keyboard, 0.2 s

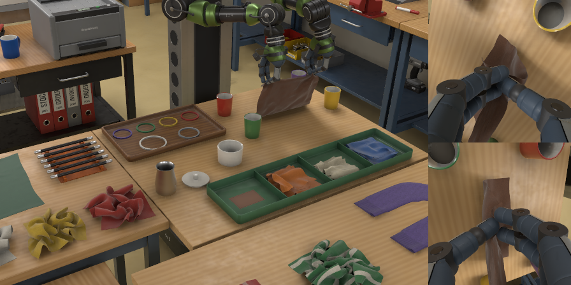R 198 824 1859, -16 95 27, -49 -32 81, 0, tips 0 -9 144, 12 3 146, -12 3 144. L 377 833 1969, -16 95 27, 73 30 -61, 0, tips 0 5 144, 12 1 145, -12 -4 147. Base. Camera 1003, 1 50 86, 100 -1 0

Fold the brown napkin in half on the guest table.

R> d7 f11 s11 k2 l2 L> d6 f11 s11 k2 l1
